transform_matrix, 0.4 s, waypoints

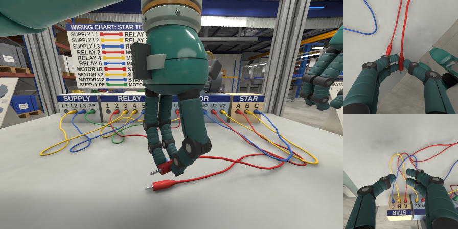R 441 -311 148, 23 0 -97, 1 100 0, 22, tips 0 -20 146, 12 19 147, -12 19 147. L 344 0 85, -1 0 -100, -84 -54 1, 7, tips 0 13 145, 12 -11 146, -12 -11 146. Base. Head 0 15. Camera 199 0 184, 97 0 -26, 0 -100 0
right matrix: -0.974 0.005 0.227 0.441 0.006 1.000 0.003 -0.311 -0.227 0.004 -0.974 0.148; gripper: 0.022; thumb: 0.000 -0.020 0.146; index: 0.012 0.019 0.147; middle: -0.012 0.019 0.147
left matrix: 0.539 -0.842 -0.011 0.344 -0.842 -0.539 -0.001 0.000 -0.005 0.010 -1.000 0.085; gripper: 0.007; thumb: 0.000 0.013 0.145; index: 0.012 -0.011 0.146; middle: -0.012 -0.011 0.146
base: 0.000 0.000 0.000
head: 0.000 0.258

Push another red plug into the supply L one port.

right thumb: 0.000 -0.021 0.145
left matrix: 0.539 -0.842 -0.012 0.345 -0.842 -0.539 0.000 0.000 -0.007 0.010 -1.000 0.086; gripper: 0.000; thumb: 0.000 0.003 0.140; index: 0.012 -0.004 0.143; middle: -0.012 -0.004 0.143
